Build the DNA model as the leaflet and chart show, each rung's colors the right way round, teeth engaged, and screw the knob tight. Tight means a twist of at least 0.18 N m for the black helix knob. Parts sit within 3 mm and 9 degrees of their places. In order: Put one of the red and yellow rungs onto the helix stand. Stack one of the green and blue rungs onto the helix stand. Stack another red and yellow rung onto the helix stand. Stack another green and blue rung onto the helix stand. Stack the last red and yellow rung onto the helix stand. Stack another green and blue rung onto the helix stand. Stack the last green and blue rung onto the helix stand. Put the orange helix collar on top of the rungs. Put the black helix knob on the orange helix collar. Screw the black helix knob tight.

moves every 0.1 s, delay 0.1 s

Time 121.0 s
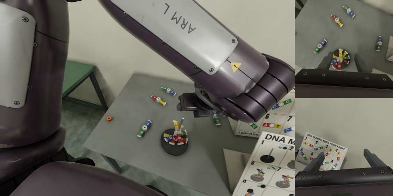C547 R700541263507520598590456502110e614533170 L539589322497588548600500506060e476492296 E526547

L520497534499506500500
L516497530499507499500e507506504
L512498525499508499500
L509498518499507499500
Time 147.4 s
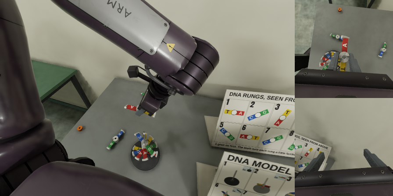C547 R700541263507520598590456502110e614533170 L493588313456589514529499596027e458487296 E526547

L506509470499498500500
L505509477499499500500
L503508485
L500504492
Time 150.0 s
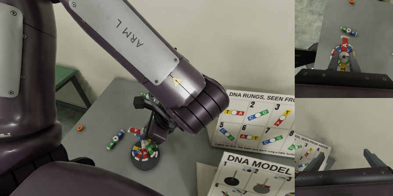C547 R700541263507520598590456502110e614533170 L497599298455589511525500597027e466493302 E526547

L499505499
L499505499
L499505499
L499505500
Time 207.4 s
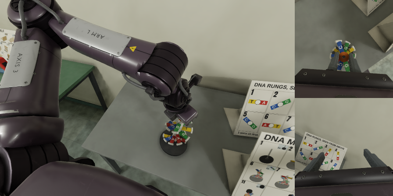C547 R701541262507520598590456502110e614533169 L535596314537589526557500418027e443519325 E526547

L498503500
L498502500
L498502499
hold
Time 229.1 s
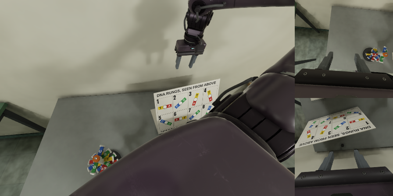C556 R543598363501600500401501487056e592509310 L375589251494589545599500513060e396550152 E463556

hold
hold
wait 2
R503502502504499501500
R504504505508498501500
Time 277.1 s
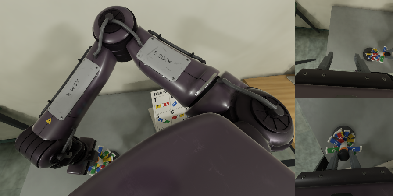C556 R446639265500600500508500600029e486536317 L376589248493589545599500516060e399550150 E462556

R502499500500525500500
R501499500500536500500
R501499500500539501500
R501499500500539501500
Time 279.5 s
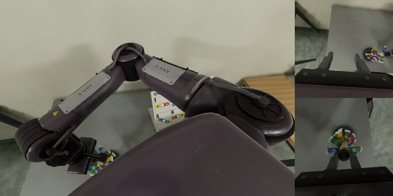C556 R446640265500600500492500400029e490558322 L376589248493589545599500515060e399550150 E462556

R502499500500500500516
hold
hold
hold
hold
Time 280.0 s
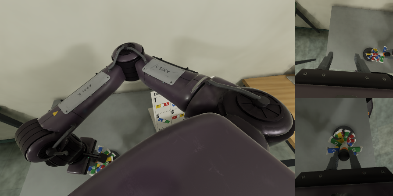C556 R446639265501600500492500400029e490558321 L376589248493589545599500515060e399550150 E462556

hold
hold
R501500499
hold
hold
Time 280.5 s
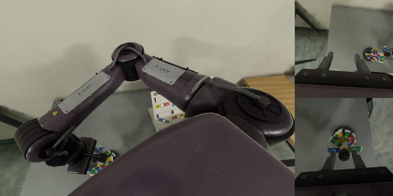C556 R446639265501600500492500400045e489558321 L376589248493589545599500515060e399550150 E462556

hold
R502499500500487500500
R502499500500463500500
R502499500500446500500
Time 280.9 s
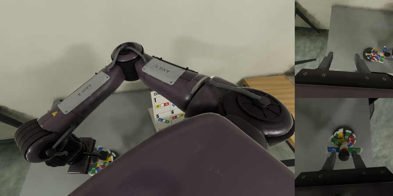C556 R446639265501600500508500400045e489558321 L376589248493589545599500516060e399550150 E462556

R501499500500441500500
R501500500500441500500
R502500500500441500500
R501499500500441500500
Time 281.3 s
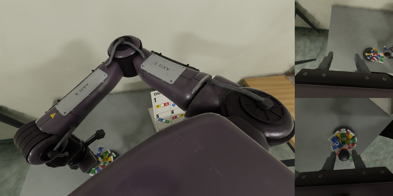C556 R446640265501600501582500443045e488553321 L376589248493589545599500515060e399550150 E462556

R502499500500441500500
R501499499500441500500
R502499500500441500500
R502499500500441500500
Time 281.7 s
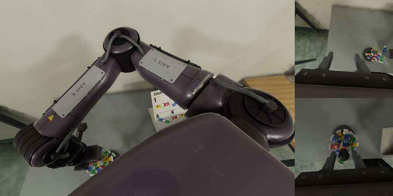C556 R446640265500600501596499529045e487547320 L376589248493589545599500516060e399550150 E462556

R501499500500441500500
R501499500500441500500
R501500500500441500500
R501500499500454500500
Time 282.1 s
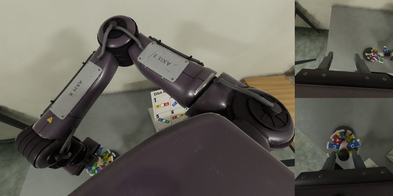C556 R446639265500600501538499593045e486541318 L376589248493589545599500515060e399550150 E462556

R502499500500478500500
hold
hold
hold
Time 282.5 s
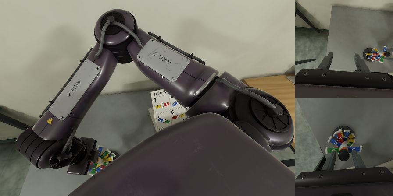C556 R446639265500600501508499600045e486538317 L376589248493589545599500515060e399550150 E462556

hold
R501499500500500500494
hold
hold
hold
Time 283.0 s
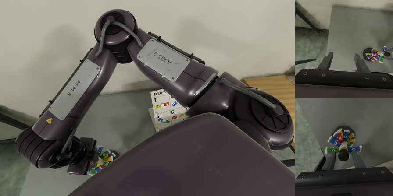C556 R446639265500600501508499600040e486538317 L376589248493589545599500515060e399550150 E462556

R502500499500500500494
hold
R501499500500500500494
R501499500
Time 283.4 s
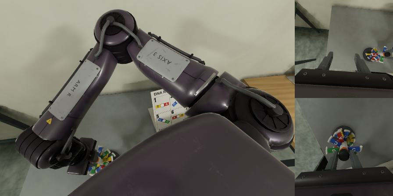C556 R446640265500600501508499600029e486538317 L376589248493589545599500516060e399550150 E462556

R501499500500500500494
hold
R501499500500500501494
hold
hold
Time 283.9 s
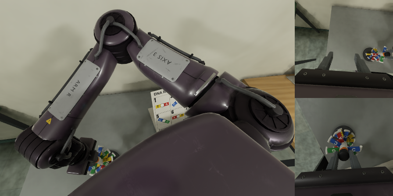C556 R446640265500600501508499600029e486538317 L376589248493589545599500516060e399550150 E462556

hold
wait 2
R501499500500509500500
R501499500500525500500
R502499500500536500500
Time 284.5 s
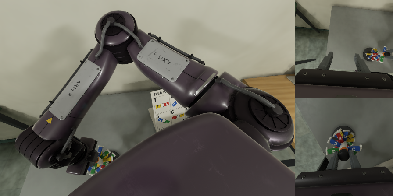C556 R445640265500600501518499598029e486538317 L376589248493589545599500515060e399550150 E462556

R502499500500539500500
R502499500500539501500
R502499500500539501500
R502499500500539500500
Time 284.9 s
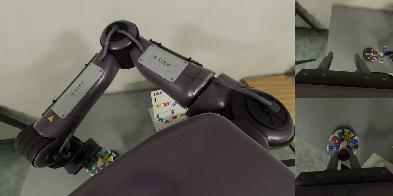C556 R446640265500600501570499572029e487544319 L376589248493589545599500515060e399550150 E462556

R502499500500540500500
R502499500500540500500
R502499500500539500500
R502499500500539500500
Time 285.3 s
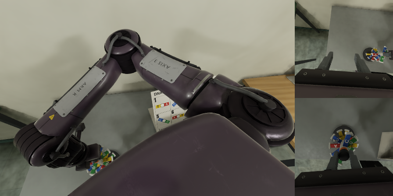C556 R446640265500600501598499520029e488549320 L376589248493589545599500515060e399550150 E462556

R502499500500539501500
R502499500500539501500
R501499500500539500500
R501499500500540500500
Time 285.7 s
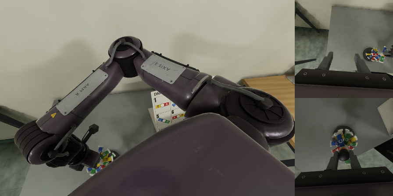C556 R446640265501600501592500461029e489554321 L376589248493589545599500516060e399550150 E462556

R502499500500539500500
R502499500500539500500
R502499500500539500500
R502499500500539500500
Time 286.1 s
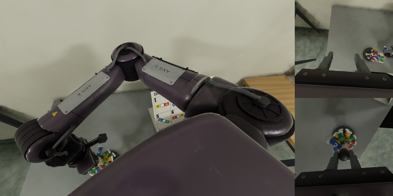C556 R446640265501600500554500416029e489558321 L376589248493589545599500516060e399550150 E462556

R502499500500539500500
R502499500500540501500
R502499500500531500500
R502499500500514500500
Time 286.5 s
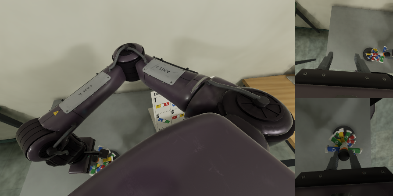C556 R446640265500600500499500400029e490559322 L376589248493589545599500516060e399550150 E462556

R502499499500503500500
hold
hold
R502499500500500500516
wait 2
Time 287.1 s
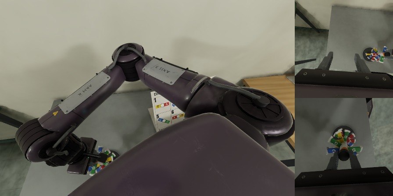C556 R446640265501600500492500400029e490559321 L376589248493589545599500515060e399550150 E462556

hold
hold
hold
hold
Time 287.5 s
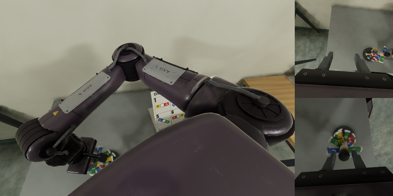C556 R446640265501600500492500400045e490559321 L376589248493589545599500516060e399550150 E462556

hold
R501500499500487500500
R501500499500463500500
R502499500500446500500
R502499501500441500500
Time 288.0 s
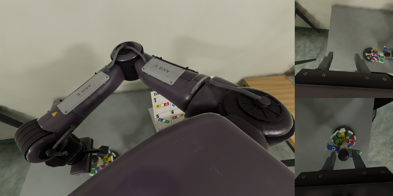C556 R446640265501600500528500404045e489557321 L376589248493589545599500516060e399550150 E462556

R502499500500441500500
R502499500500441500500
R501499500500441500500
R501500500500441500500
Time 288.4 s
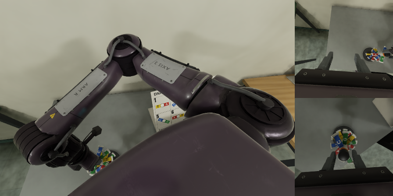C556 R446640265501600501593500462045e488552321 L376589248493589545599500516060e399550150 E462556

R501499499500441500500
R502499500500441500500
R502499500500441500500
R502500500500441500500
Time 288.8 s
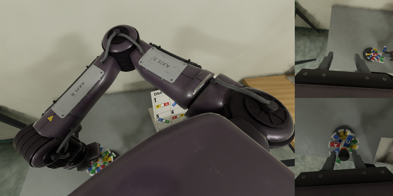C556 R446640265500600501587499549045e487546319 L376589248493589545599500516060e399550150 E462556

R501499500500441500500
R501499500500441500500
R501499500500454500500
R501499500500478500500
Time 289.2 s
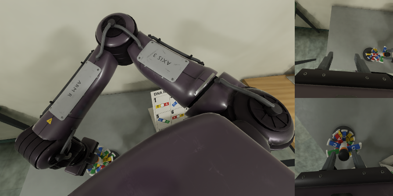C556 R446640265500600501518499598045e486539318 L376589248493589545599500515060e399550150 E462556

hold
R502500500
hold
hold
R502499500
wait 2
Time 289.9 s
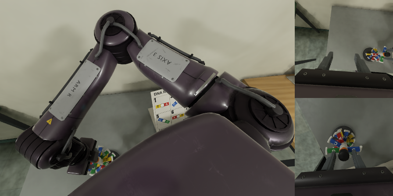C556 R446640265500600501508499600045e486538317 L376589248493589545599500515060e399550150 E462556

R502499500500500500494
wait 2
R501500500
hold
R501500499500500500494
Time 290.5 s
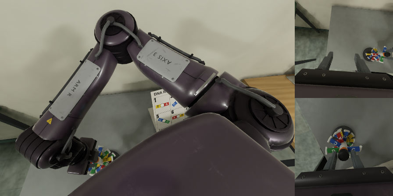C556 R446640265500600501508499600039e486538317 L376589248493589545599500516060e399550150 E462556

hold
R502499500500500500494
hold
R502499500500500500494
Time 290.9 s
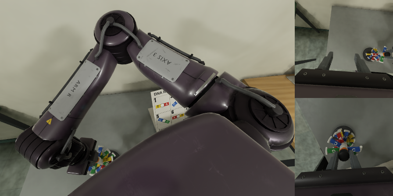C556 R446640265500600501508499600029e486538317 L376589248493589545599500516060e399550150 E462556

hold
R502499500500500500494
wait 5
R502499500500509500500
R502499500500525500500
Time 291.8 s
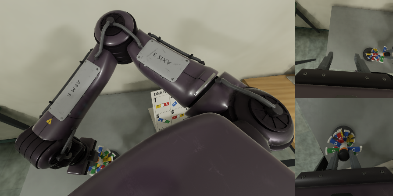C556 R446640265500600501510499600029e486538317 L376589248493589545599500515060e399550150 E462556

R502499500500535501500
R502499500500538501500
R501499500500539500500
R501499500500540500500
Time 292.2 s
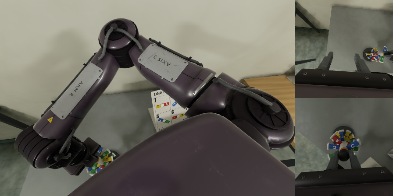C556 R446640265500600501558499581029e487542319 L376589248493589545599500515060e399550150 E462556

R501499500500540501500
R501499500500539501500
R501499500500539500500
R501499500500539500500
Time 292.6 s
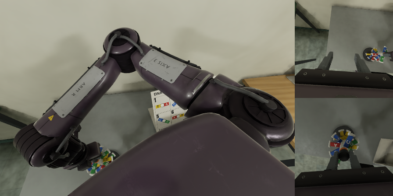C556 R446640265501600501594499534029e487548320 L376589248493589545599500515060e399550150 E462556

R501499500500539501500
R501499500500540501500
R501499500500540500500
R502499500500539500500
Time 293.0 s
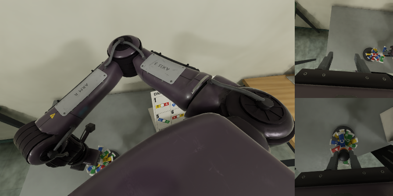C556 R446640265501600501597499475029e488553321 L376589248493589545599500515060e399550150 E462556

R502499500500539501500
R502499500500539501500
R502499500500539500500
R502499500500539500500
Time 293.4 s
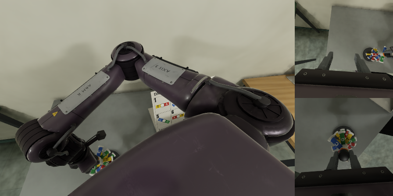C556 R446640265501600500566499425029e489557321 L376589248493589545599500516060e399550150 E462556

R502499500500539500500
R501499500500539500500
R501499500500540500500
R501499500500531500500
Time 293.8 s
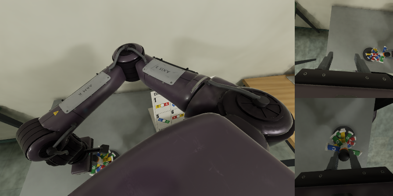C556 R446640265501600500513499401029e490559322 L376589248493589545599500515060e399550150 E462556

R501499500500514500500
hold
hold
R501499500500500500516
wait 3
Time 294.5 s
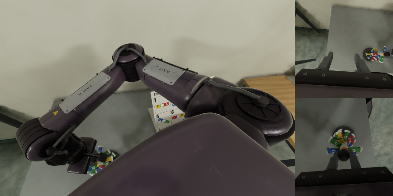C556 R446640265501600499492499400029e490559322 L376589248493589545599500515060e399550150 E462556

hold
hold
hold
hold
R502500499500496500500
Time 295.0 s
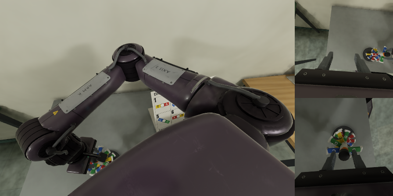C556 R446640265501600499492499400045e490559321 L376589248493589545599500515060e399550150 E462556

R502500500500475500500
R502499500500453500500
R502499500500443500500
R502499500500441500500
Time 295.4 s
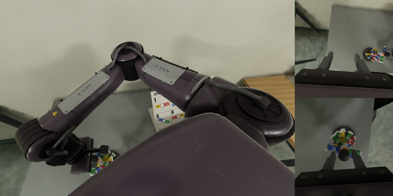C556 R446640265501600500529499404045e489557321 L376589248493589545599500516060e399550150 E462556

R502500499500441500500
R502500500500441500500
R501499500500441500500
R501499500500441500500
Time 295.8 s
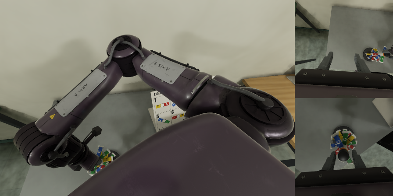C556 R446640265501600501593499463045e488552320 L376589248493589545599500516060e399550150 E462556

R501499500500441500500
R501499500500441500500
R501499500500441500500
R502499500500441500500
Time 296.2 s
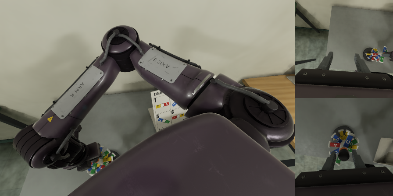C556 R446640265501600502587499549045e487546319 L376589248493589545599500516060e399550150 E462556

R502500500500441500500
R501500500500445500500
R501499500500466500500
R501499500500488500500
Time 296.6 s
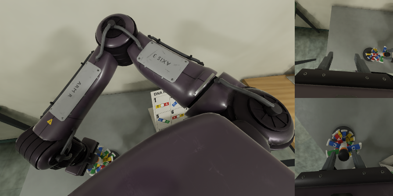C556 R446640265500600502518498598045e486539317 L376589248493589545599500515060e399550150 E462556

hold
hold
hold
R502499500500500500494
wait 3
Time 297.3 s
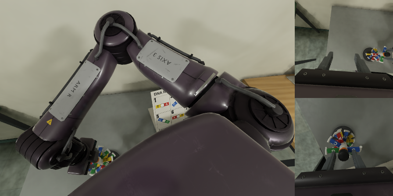C556 R446640265500600502507498600045e486538317 L376589248493589545599500515060e399550150 E462556

hold
R501499500500501500494
hold
R502500499500500500494
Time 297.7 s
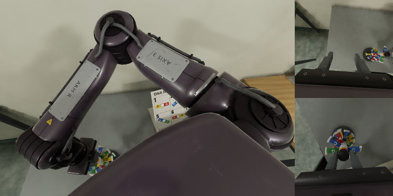C556 R445640265500600502508498600032e486538317 L376589248493589545599500515060e399550150 E462556

R502500499
R502500500500500500494
hold
R502500500500500500494
